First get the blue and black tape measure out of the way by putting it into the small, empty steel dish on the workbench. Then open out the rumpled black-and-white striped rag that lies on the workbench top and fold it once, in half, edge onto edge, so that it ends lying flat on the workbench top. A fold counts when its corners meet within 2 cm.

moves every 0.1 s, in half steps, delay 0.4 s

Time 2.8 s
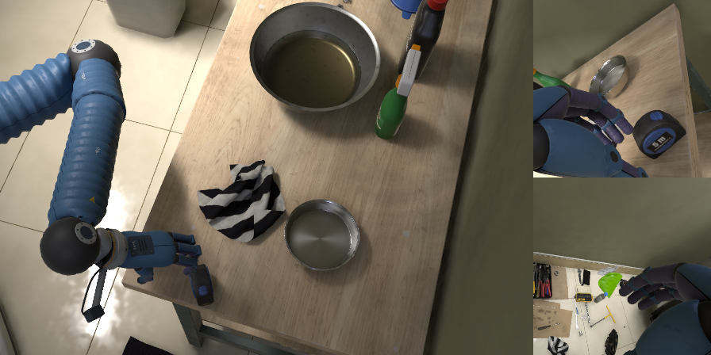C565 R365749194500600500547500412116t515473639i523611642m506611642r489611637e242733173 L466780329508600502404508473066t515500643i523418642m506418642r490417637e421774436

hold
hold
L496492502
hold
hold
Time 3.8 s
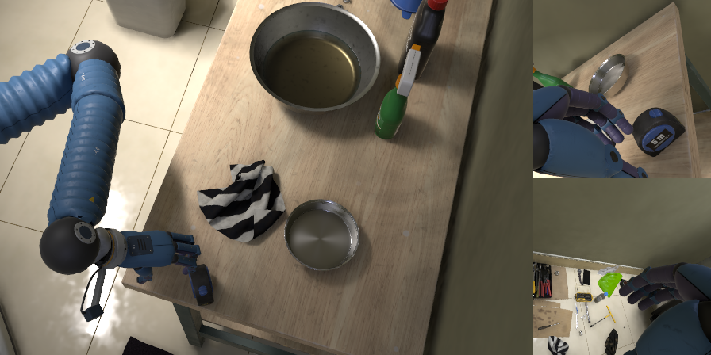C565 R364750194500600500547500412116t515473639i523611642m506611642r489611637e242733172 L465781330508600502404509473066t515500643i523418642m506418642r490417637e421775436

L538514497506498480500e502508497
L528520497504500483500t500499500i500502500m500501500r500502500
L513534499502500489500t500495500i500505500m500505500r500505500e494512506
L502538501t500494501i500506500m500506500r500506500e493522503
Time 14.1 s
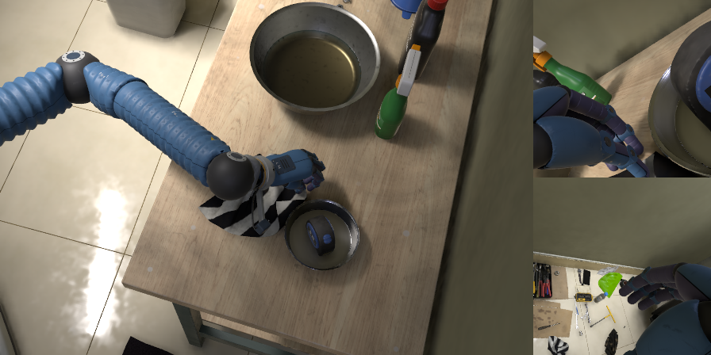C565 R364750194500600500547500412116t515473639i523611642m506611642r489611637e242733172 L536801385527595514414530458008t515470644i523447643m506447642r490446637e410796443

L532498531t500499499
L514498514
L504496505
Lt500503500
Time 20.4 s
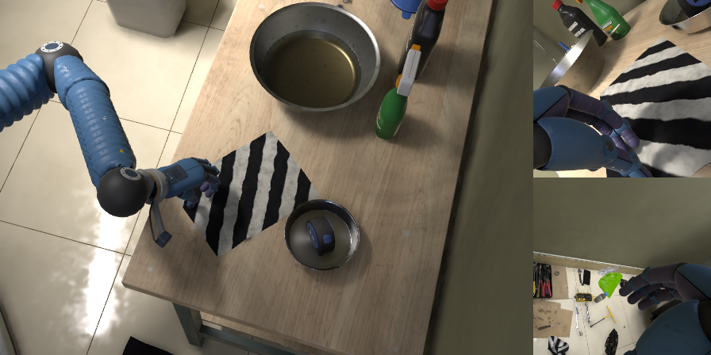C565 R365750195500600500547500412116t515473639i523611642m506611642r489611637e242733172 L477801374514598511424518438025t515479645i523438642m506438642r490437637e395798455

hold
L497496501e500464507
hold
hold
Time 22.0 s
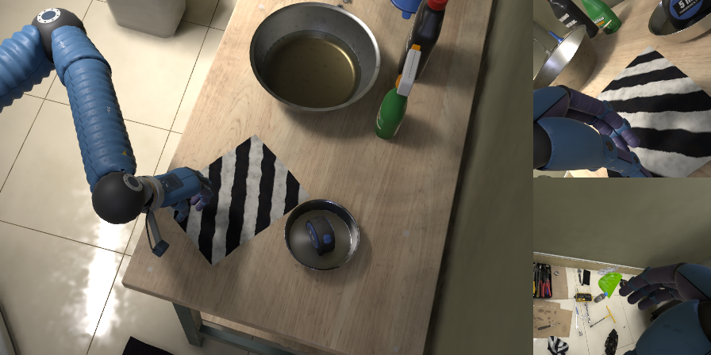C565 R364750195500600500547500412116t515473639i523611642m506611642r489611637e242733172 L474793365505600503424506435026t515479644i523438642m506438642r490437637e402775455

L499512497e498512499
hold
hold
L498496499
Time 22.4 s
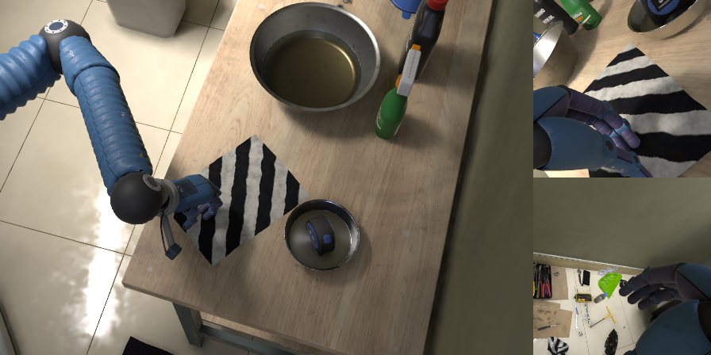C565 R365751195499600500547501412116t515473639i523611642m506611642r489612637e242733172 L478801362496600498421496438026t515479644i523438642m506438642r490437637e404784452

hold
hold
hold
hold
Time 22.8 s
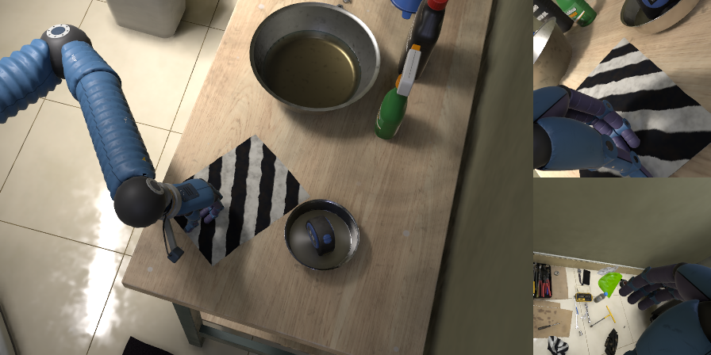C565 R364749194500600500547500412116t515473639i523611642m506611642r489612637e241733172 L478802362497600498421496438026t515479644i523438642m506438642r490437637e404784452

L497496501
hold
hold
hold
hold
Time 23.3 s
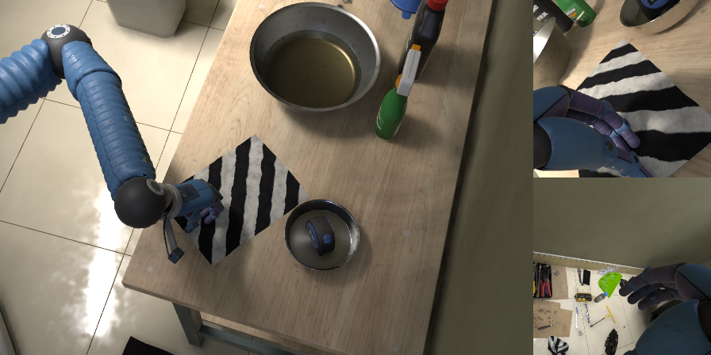C565 R364750194500600500547500412116t515473639i523611642m506611642r489612637e241733172 L478802362497600498421496438026t515479644i523438642m506438642r490437637e404784452

L497498501
L497500501
L499500502
L499502502t500496500i500504500m500503500r500503500
Lt500495500i500505500m500505500r500505500
L497500501i500505500r500505500
Lt500495500i500505500m500505500r500505500
Lt500495500i500505500m500505500r500505500
Li500505500m500505500r500505500
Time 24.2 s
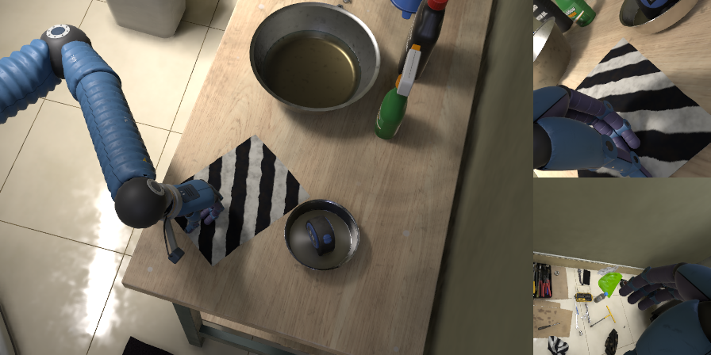C565 R364750194500600500547500412116t515473639i523611642m506611642r489612637e242733173 L478802362497600498421496438021t515478644i523441642m506441642r490440637e404784452

Lt501495500i500505500m500505500r500505500
Lt501495500i500505500m500505500r500505500
Lt501495500i500505500m500505500r500505500
Lt500495500i500505500m500505500r500505500
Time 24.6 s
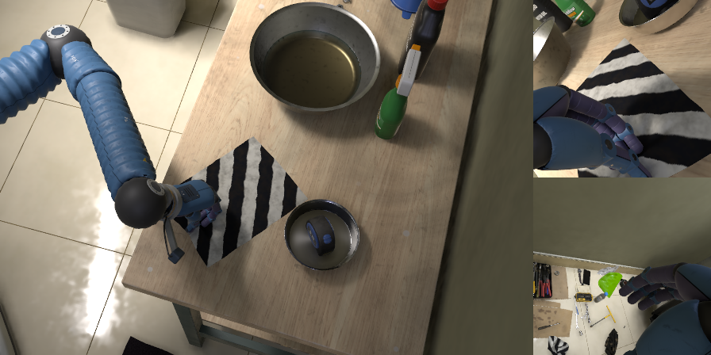C565 R364750194500600500547500412116t515473639i523611642m506611642r489612637e242733173 L478802362496600498421496438013t514475644i523447642m506446642r490446637e404784452

Lt500495500i500505500m500505500r500505500
Lt500495500i500505500m500505500r500505500
Lt501495500m500504500r500504500
Lt501498500i500502499m500501499
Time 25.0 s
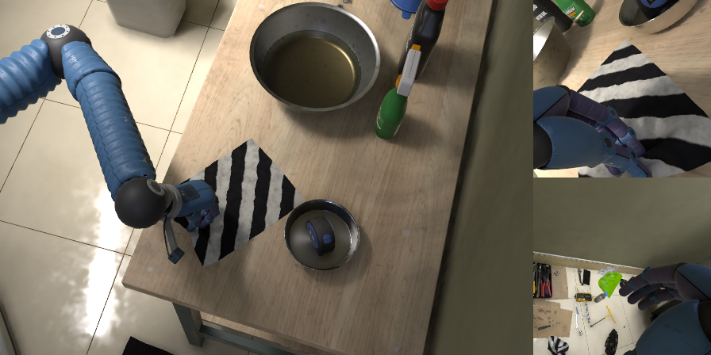C565 R364750194500600500547500412116t515473639i523611642m506611642r489612637e242733173 L478802362496600498421496438003t514472644i523454642m506453642r490453638e404784452

Lt501492500i499504498m500502499
Lt501487500i498506497m500503498
Lt501484499i497508496m499504498
hold
hold
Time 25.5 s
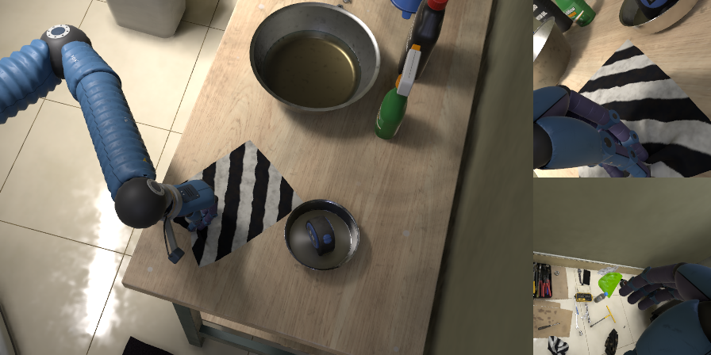C565 R364750194500600500547500412116t515473639i523611642m506611642r489612637e242733173 L478802362497600498421496438000t515472644i524457643m506457642r490458638e404784452

Lm500504498
hold
hold
L501488506497502501500
L506476509495502504500
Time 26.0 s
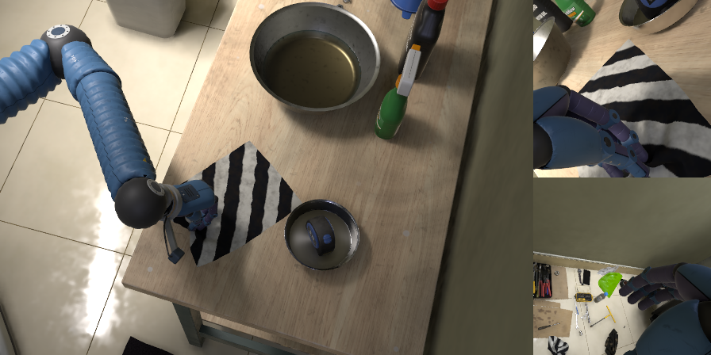C565 R364750194500600500547500412116t515473639i523611642m506611642r489612637e242733173 L478802362497600498421496438000t514470644i523457642m506457642r490458638e404784452

L513462516493500507500
L518454519491500511500
L530454527491500511500e510496492
L542458535492500512500e513492492
L549462542491500513500e513492492
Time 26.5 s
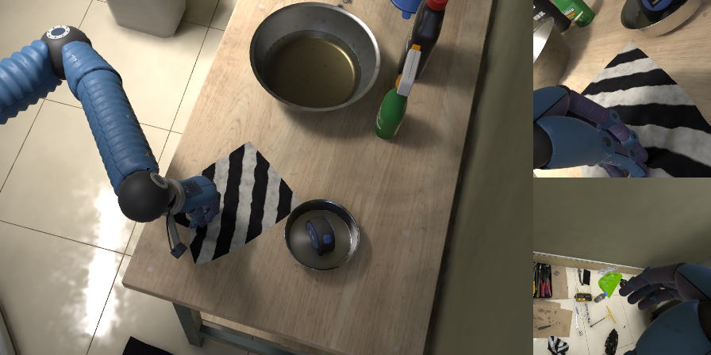C565 R364750195500600500547500412116t515473639i523611642m506611642r489612637e242733173 L480798363494600495421492439000t514470644i523457642m506457642r490458638e404785452

L552472545489500512500e515494488
L556480545489500512500e515492488
L555494547489500512500e511498491
L554506546491500511500e511496491
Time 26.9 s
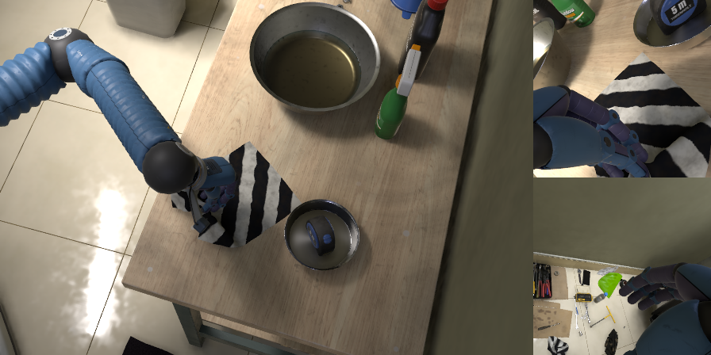C565 R364749195500600500547500412116t515473639i523611642m506611642r489612637e241732173 L487791369486598489422482440000t514470644i523457642m506457642r490458638e406784450

L550516543492500509500e511496491
L542524538493500507500e506498494
L533528529497500505500
L524524521499500502500
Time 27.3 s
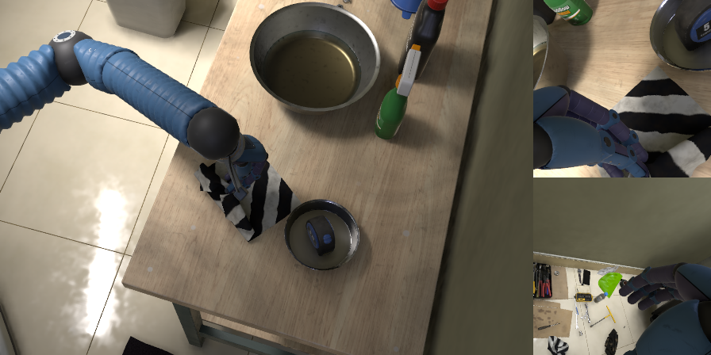C565 R364749194500600500547500412116t515473639i523611642m506611642r489612637e241733172 L499789378476595481425469442000t514470644i523457642m506457642r490458638e408784448

L514516514
L506506509498500499500
hold
L497496501
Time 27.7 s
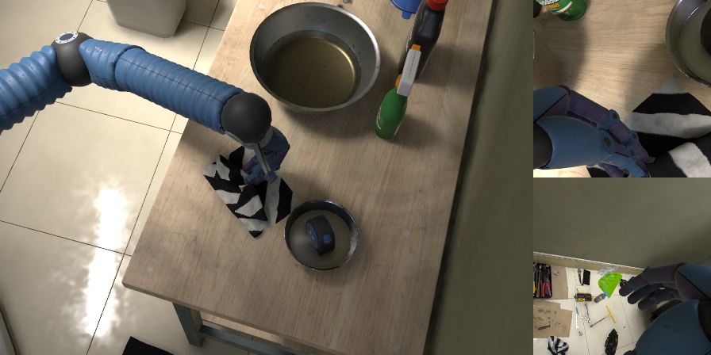C565 R364750195500600500547500412116t515473639i523611642m506611642r489612637e241733172 L508795385470593477426462444000t514470644i523457642m506457642r490458638e410783447

hold
hold
hold
hold
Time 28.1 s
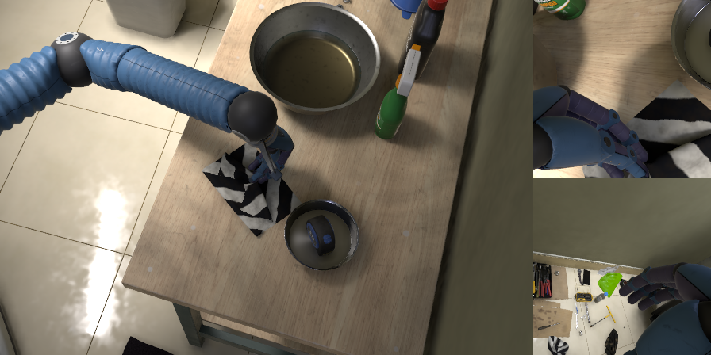C565 R364750194500600500547500412116t515473639i523611642m506611642r489612637e241733172 L509797386470593477426462444000t514470644i523457642m506457642r490458638e409784447

L496494499
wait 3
L496504502t501488499i498505497m500501498r500497500
L496512502t501500501i500491500m501489500r499486501
Lt501514500i501479500m500479500r500473502
L497500501t501521500i501475500m500476500r500479500
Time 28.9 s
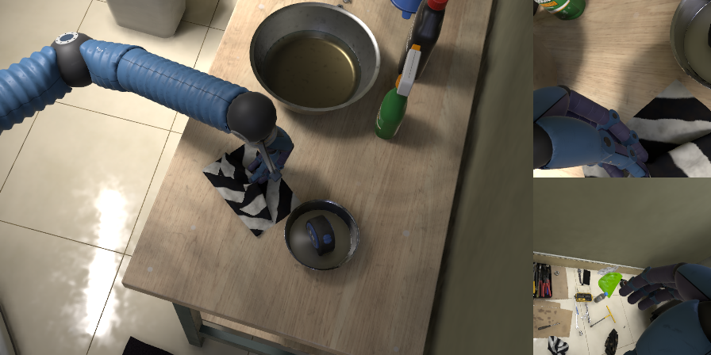C565 R364750194500600500547500412116t515473639i523611642m506611642r489612637e241733172 L509796386470593477426462444000t514470644i523457642m506457642r490458638e409784447

Li499480500r501490498
L497494501i499491500m500492500r500493498
L499488502
L499478502t500498500i500503500m500502500r500502500
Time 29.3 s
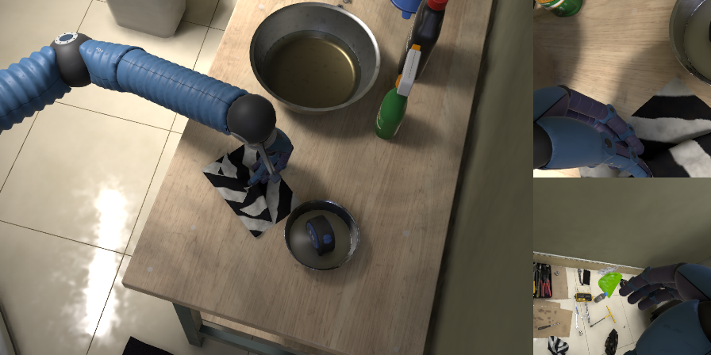C565 R364750194500600500547500412116t515473639i523611642m506611642r489612637e241733172 L509799386470593477426462444020t515477645i524442642m506441642r489438639e409784447

L496460499t500494500i500506500m500506500r500509500
L489448495501500498500t500491500i500509500m500509500r500511500e512482493
L476458486509494489500t499495500i500506500m500505500r500504500e501486503
L464476478521490480500t499495500i500506500m500505500r500503500
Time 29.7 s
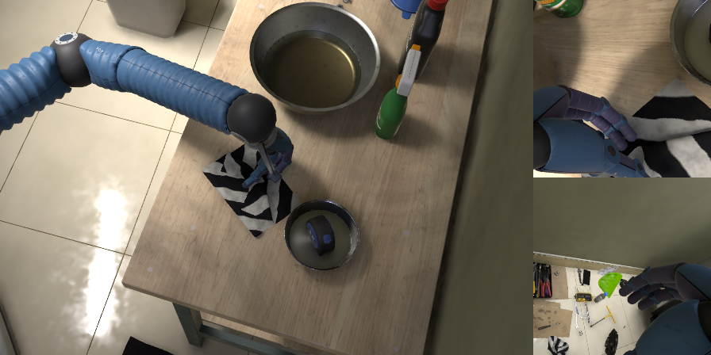C565 R364750194500600500547500412116t515473639i523611642m506611642r489612637e241733172 L509797386470593477426462444044t515488644i523429642m506430642r490429637e409784447

L456488473524488475500i500502499m500501499
L451496469524488475500t500492500i499504498m500502499
L451500469524488475500t500498500i500501500m500502500
L453500469521488476500t500497500i500502500m500501500
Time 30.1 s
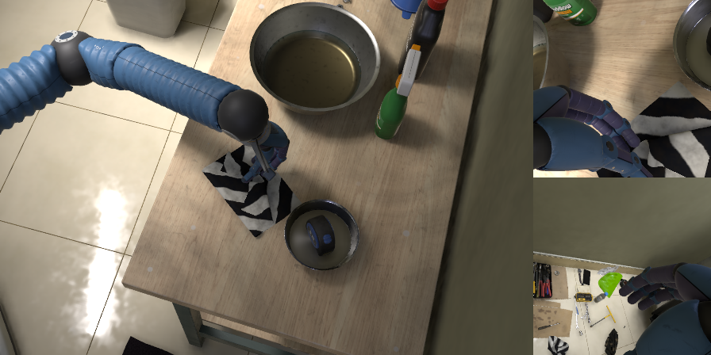C565 R364750194500600500547500412116t515473639i523611642m506611642r489612637e241733172 L505790384478596482426472439026t515480644i523438643m506438642r490439637e409782448

L470500480513492485500t500502500i500499501m500500501
L487498494i500500501m500501500
hold
Lm500501500
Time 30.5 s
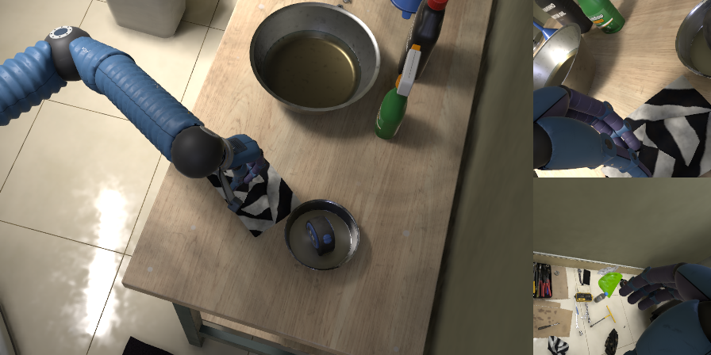C565 R364750194500600500547500412116t515473639i523611642m506611642r489612637e241733172 L497790378498600498429497429019t515475644i523441642m506440642r490440637e406783450

L499498502t500498500i500502499m500501500r500501500
L498520506502498501500i500503499r500502500
L498542511t501493500i500505498m500501499
L499548509t500499500i501500500m500500501
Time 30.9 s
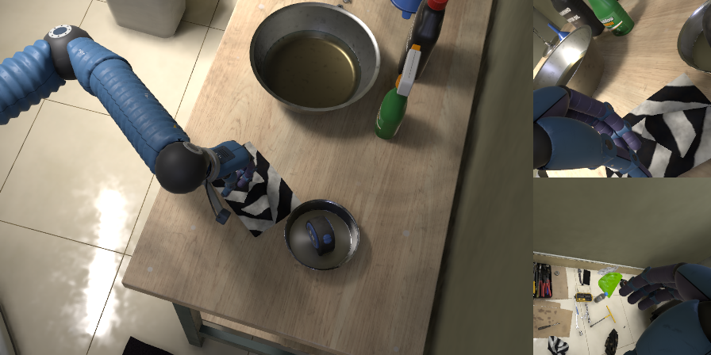C565 R365750195500600500547500412116t515473639i523611642m506611642r489612637e242733172 L496791377500600500430500428020t515476644i523441643m506441642r490440637e406782450

L499540504i500499501m500501501e493526500
L497520501i500498501
hold
L497496501
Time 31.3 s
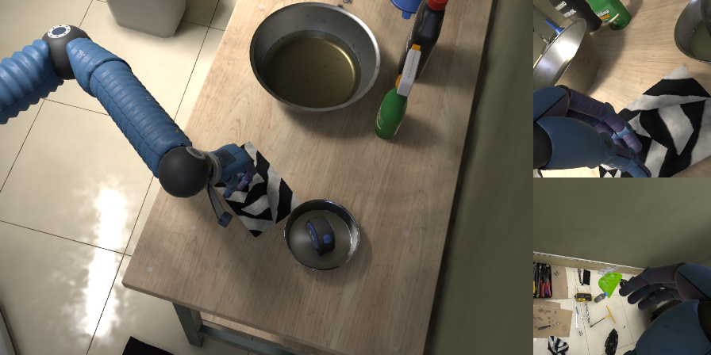C565 R364750194500600500547500412116t515473639i523611642m506611642r489612637e241733172 L496798379500600501431500428013t515471644i523445641m506442642r490442637e404784452

L497496501
Lt500502500i500498500m500499500r500498500
L499498502501498498500t500503500m500498499
L501500503499498497500t500502500
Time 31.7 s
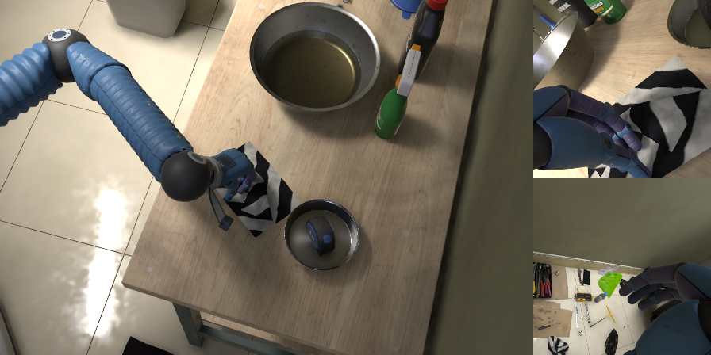C565 R364750194500600500547500412116t515473639i523611642m506611642r489612637e241733172 L496801379500600501431500428015t515473644i523443642m506443643r490442637e403787452

L501500506t500504500i500497500m500497500r500497500
L501500506i500498500m500498500r500498500
L501498506t501506500i500496500m500496500r500496500
L501498506t501504500i500499500m500498500r500499500
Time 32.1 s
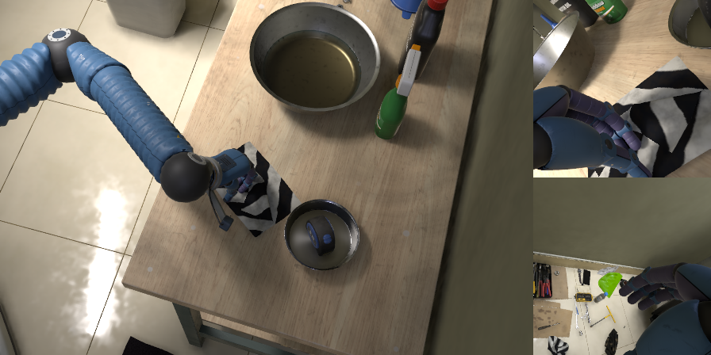C565 R364750194500600500547500412116t515473639i523611642m506611642r489612637e241733172 L496802379501600501431501427019t514475644i523441642m506441642r490440637e403787452

L501500506t501507500i500496500m500496500r500496500
L499500504t501504500i500498500m500498500r500498500
L499498504t501507500i500495500m500495500r500495500
L501498506t501505500i500498500m500498500r500498500
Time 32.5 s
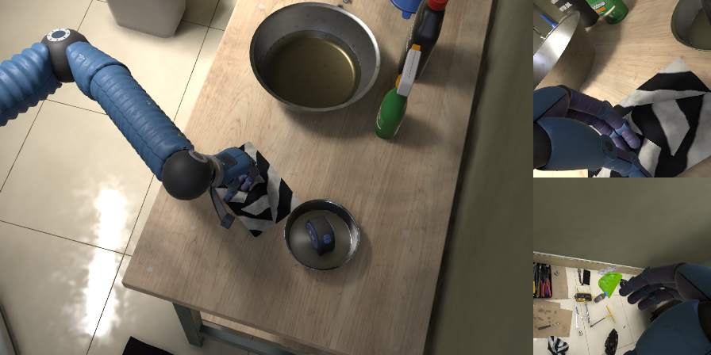C565 R364750194500600500547500412116t515473639i523611642m506611642r489612637e242733172 L497802380501600500431501427027t514480644i523438642m506438642r490437637e403787452

L501500506t500508499i500495500m500495500r500495500
L501500506501498498500t500505499i500497500m500497500r500497500
L501498506t500508499i500494500m500495500r500494500
L502498504t500505499i500497500m500498500r500497500
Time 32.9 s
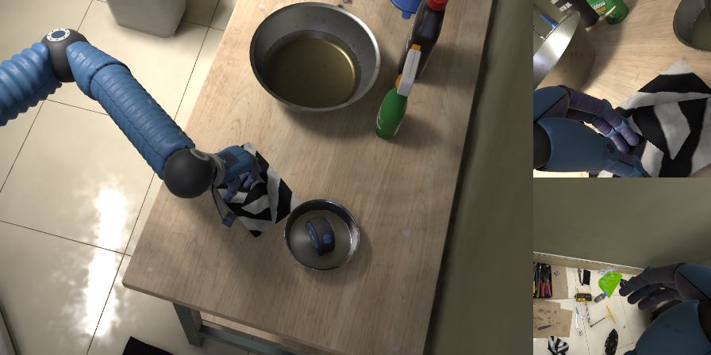C565 R364750194500600500547500412116t515473639i523611642m506611642r489612637e242733172 L498802381501600500431501427038t515486644i523433642m506433642r489433637e403788452

L502500504t500508499i500495500m500495500r500495500
L499498504501500498500t500505499i500497500r500497500
L499498504t501507499i500495500m500495500r500495500
L501498506
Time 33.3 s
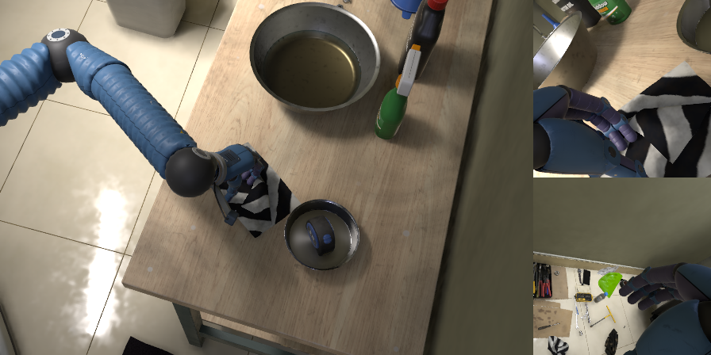C565 R364750194500600500547500412116t515473639i523611642m506611642r489612637e242733172 L499802382501600501432501427050t515493644i523428642m506428642r489427637e403787452

L501498506t500506499i500496500m500496500r500496500
L499498504501500498500t500504499i500497500m500496500r500497500
L501498503t500505499i500496500m500495500r500496500
L502498504i500496500m500496500r500496500
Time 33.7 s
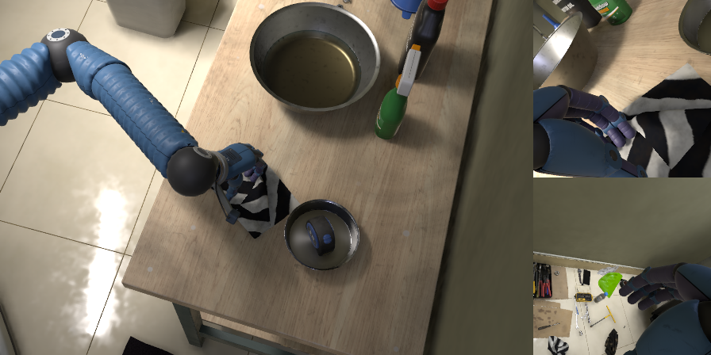C565 R364750194500600500547500412116t515473639i523611642m506611642r489612637e242733172 L499802382501600501432502427061t515499643i523423642m506423642r489422637e403788452

L501498506t500504499i500495500m500496500r500496500
L501498506503500499500t501503499i500496500m500497500r500496500
L501498506t501503499i500496500m500496500r500496500
L501498506501500498500t500503499i500497500m500496500r500496500
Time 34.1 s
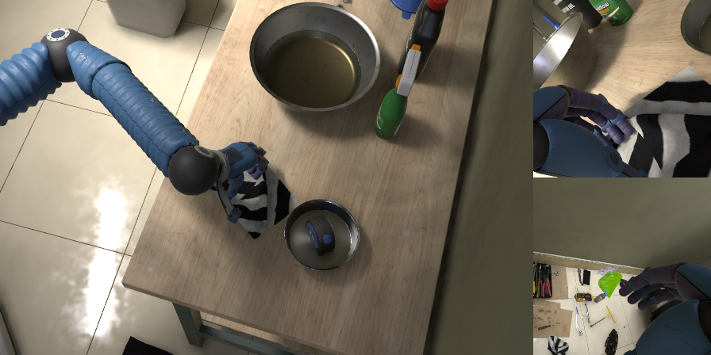C565 R364750194500600500547500412116t515473639i523611642m506611642r489612637e241733172 L500802383502600501432502427071t515505642i523418642m506418642r489417637e403788452

L501500506t500504499i500496500m500496500r500496500
L501498506
L501498506t500503500i500496500m500496500r500496500
L501498506501500498500t500501500m500497500r500498500
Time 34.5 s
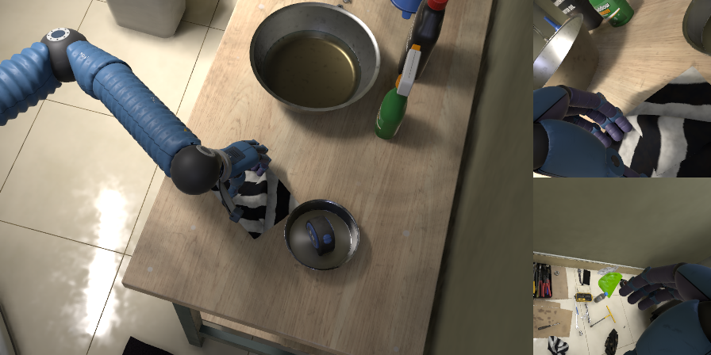C565 R364750194500600500547500412116t515473639i523611642m506611642r489612637e241733172 L501802384502600502432503427079t515508641i523414642m506414642r489413637e403787452

L499498504t500503503i500496500m500496500r500496500
L499498504t500501503i500498500m500498500r500498500
L502500504t500503497i500496500m500496500r500495500
L502502504t499501496i500498500m500498500r500498500
